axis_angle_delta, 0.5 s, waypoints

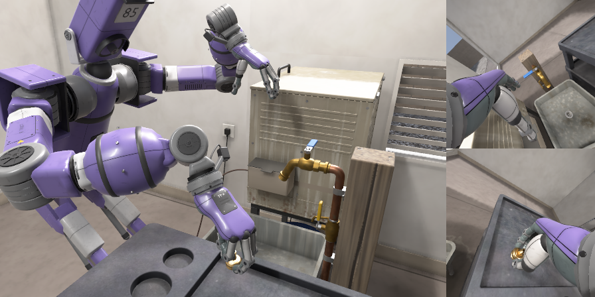R 660 -300 887, 0 0 -100, 94 -35 1, 24, tips 15 24 124, 24 63 126, 6 62 125, -10 42 56. L 508 132 1096, 1 4 -100, -100 0 -1, 96, tips 15 12 123, 21 -106 124, 4 -106 125, -13 -107 122. Camera 858 -732 1296, -42 82 -37, 89 46 1

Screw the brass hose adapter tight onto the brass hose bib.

right position: -5.9 4.5 2.3; rotation: 0.56 -0.52 0.64 24.2; gripper: 0.9; thumb: 0.0 1.1 -0.2; index: -0.1 -0.5 -0.1; middle: 0.0 -0.6 -0.3; ring: 0.0 0.1 0.0
left position: 0.0 0.0 -0.2; rotation: 0.10 0.99 0.10 0.1
